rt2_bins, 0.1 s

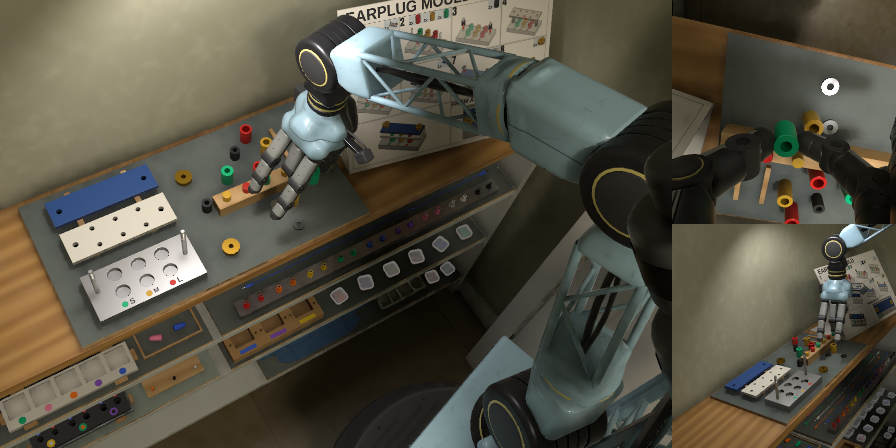R 584 -63 97, 0 0 -100, 14 99 0, 16, tips 0 -19 176, 30 102 174, 0 20 178, -30 101 174. Camera 187 508 1108, 25 -44 -86, -74 -66 12

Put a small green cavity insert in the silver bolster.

0 131 140 132 128 128 123 252 128 128 128 128 128 128 128 128 128 128 126 129
